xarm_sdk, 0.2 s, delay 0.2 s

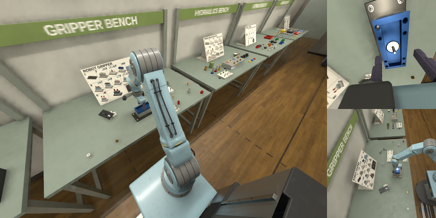R 577 -92 96, 0 0 -100, -100 1 0, 66. Base. Camera 2 135 663, 54 -42 -73, -62 -78 0
arm.set_servo_cartesian([577.2, -92.2, 95.6, 179.8, -0.2, -90.7])
arm.set_gripper_position(774)
base.move(0.0, 0.0, 0.0)

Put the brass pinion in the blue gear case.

arm.set_servo_cartesian([551.2, -34.3, 105.5, 179.8, -0.1, -78.1])
arm.set_gripper_position(360)
